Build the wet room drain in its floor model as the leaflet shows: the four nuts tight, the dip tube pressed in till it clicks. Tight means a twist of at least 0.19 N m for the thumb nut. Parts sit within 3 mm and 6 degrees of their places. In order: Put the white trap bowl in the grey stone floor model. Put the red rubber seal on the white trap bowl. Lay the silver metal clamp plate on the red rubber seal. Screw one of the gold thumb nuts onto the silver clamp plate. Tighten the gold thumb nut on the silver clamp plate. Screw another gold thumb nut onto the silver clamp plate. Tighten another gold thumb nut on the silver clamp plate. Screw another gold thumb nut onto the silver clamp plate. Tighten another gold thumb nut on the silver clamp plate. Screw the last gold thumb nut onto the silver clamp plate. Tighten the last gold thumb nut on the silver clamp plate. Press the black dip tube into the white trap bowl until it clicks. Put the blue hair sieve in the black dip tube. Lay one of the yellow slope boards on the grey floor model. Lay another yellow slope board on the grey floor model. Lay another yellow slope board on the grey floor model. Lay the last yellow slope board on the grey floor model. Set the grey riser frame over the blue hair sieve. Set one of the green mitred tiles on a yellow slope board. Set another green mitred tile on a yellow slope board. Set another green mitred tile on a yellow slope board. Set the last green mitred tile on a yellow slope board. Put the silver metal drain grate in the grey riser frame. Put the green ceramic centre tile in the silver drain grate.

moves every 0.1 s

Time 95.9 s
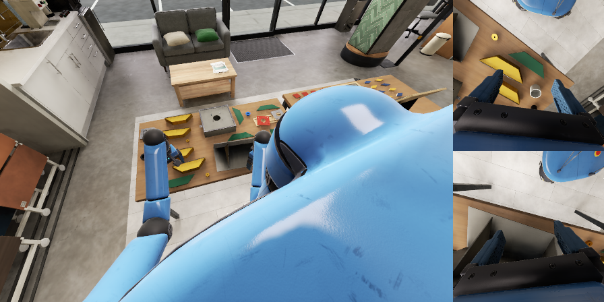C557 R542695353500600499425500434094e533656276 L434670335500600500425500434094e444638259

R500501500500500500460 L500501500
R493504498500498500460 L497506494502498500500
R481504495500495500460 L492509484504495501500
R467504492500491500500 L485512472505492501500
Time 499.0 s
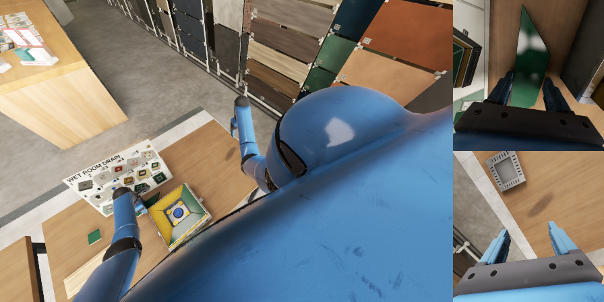C557 R519685400500600499409500457074e528643322 L379735302500600500564500423058e422641245

L500504500500500500460
L500504500500500500490
L500502500500500500490
L500493500500500500490
L499483501
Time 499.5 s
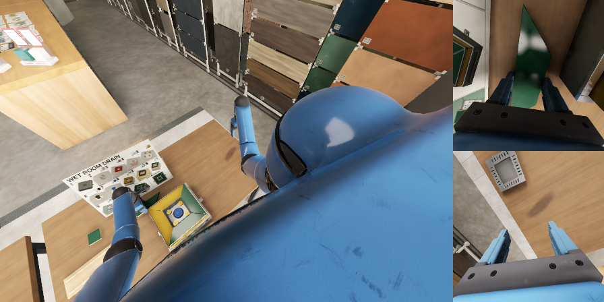C557 R519685400500600499409500457074e528643322 L379733302500600499564500423054e423642244

L500483501
L501487500
L501494500
hold
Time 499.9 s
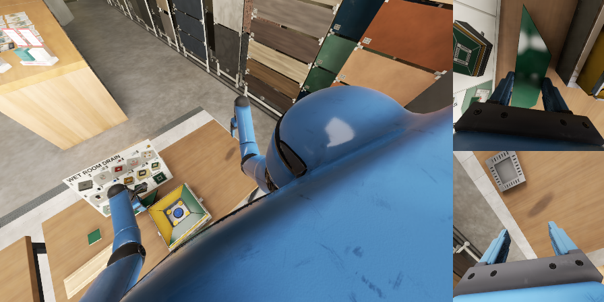C557 R519685400500600499409500457074e528643322 L379726302499600500564500423054e425644241

hold
hold
L500489499
L503474499
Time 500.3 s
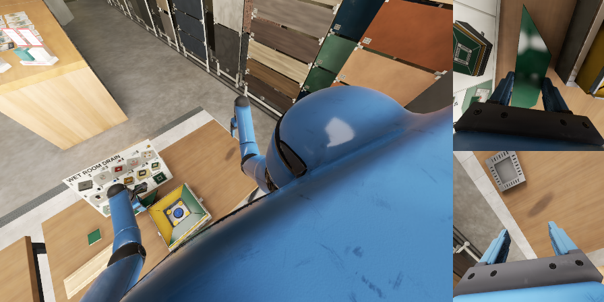C557 R519685400500600499409500457074e528643322 L379726302500600499564500423054e426645240

L513466500
L526466501
L540475503500499500500
L552487505
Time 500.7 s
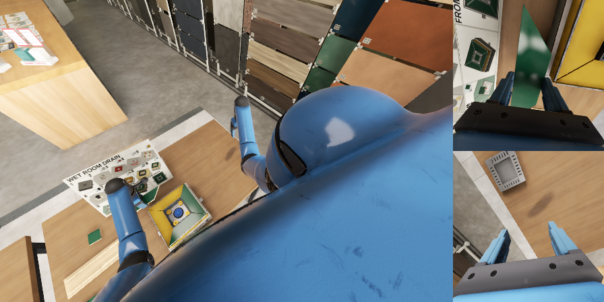C557 R519685400500600499409500457074e528643323 L390709303499600500564501423054e433649235

L558495505500499499500
L558499505500499499500
L551501505
L540502504500499499500
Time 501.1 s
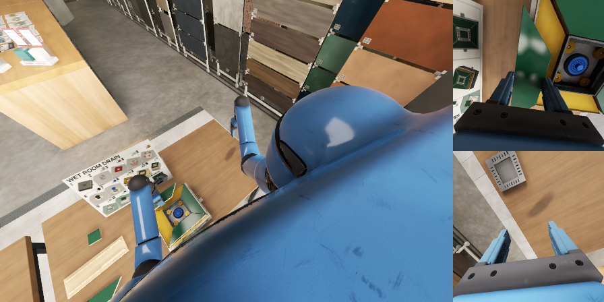C557 R519685400500600499409500457074e528643322 L414706305499600500565500424054e442652230

L526505502
L514508501
L506507501
hold
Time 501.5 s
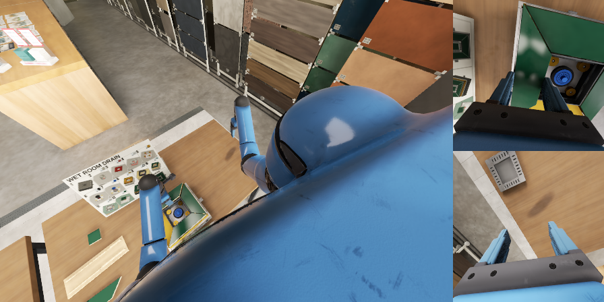C557 R519685400500600499409500457074e528643322 L422707306500600500566500425054e445652229

hold
hold
L500507500499500500500
L500510500497501499500
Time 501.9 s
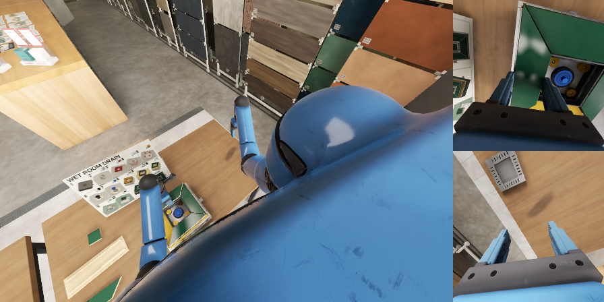C557 R519685400500600499409500457074e528643322 L422708306500600499566499425054e444652229

L500510500497501498500
L500509500497500497500
hold
L500504500
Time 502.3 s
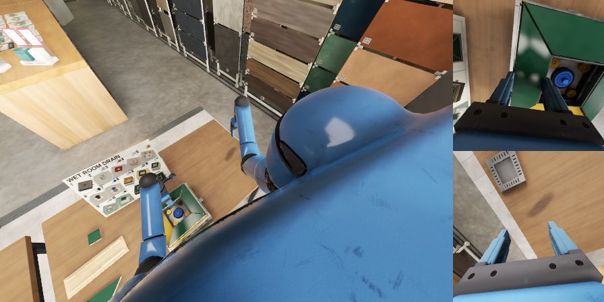C557 R519685400500600499409500457074e528643322 L422710306504600495565494424054e443651232

hold
hold
L500504500500500500514
L500504500500500500512
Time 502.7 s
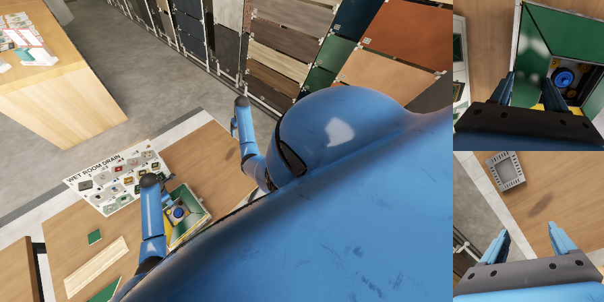C557 R519685400500600499409500457074e528643322 L422711306503600495565494424054e443651232

hold
hold
hold
hold
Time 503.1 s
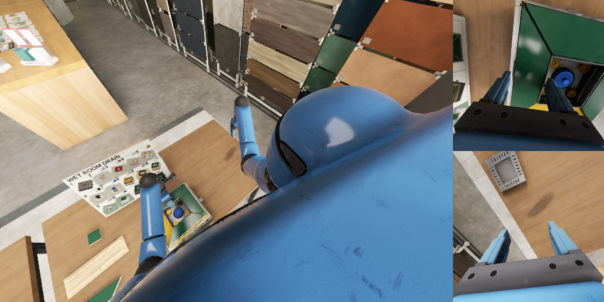C557 R519685400500600499409500457074e528643322 L422711306503600495565494424066e443651232

L500500500
L500495500
L499489498
L497485494
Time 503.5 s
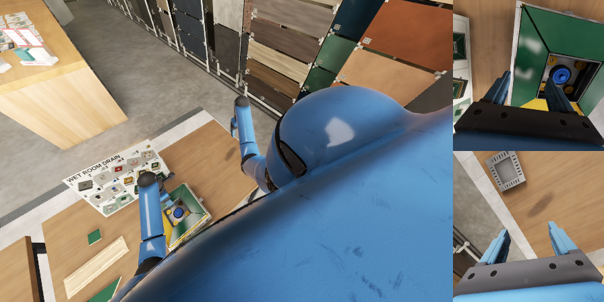C557 R519685400500600499409500457074e528643322 L422707306503600495565494424066e443651232

L491489485500500500506
L483500474
L477508463500501500500
L473512455501502501500
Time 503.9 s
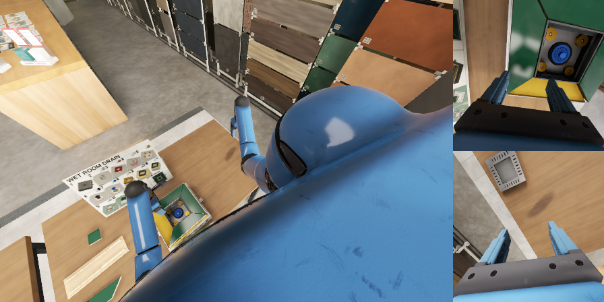C557 R519685400500600499409499457074e528643322 L413704292503600496564495424072e444653224

L470514450
L469515449500501501500
L469515449500501501500
L470515450500501501500
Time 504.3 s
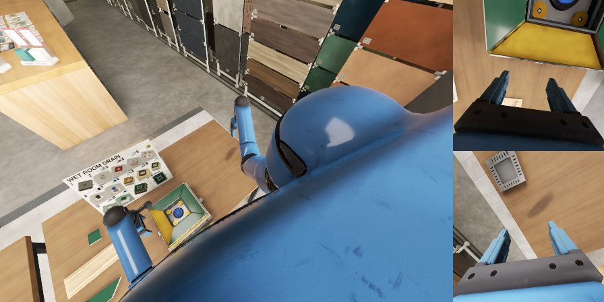C557 R519685400500600499409500457074e528643323 L401709273503600497563496423072e448656211

L469515451500501501500
L469515450500501501500
L469515450500502501500
L469515450
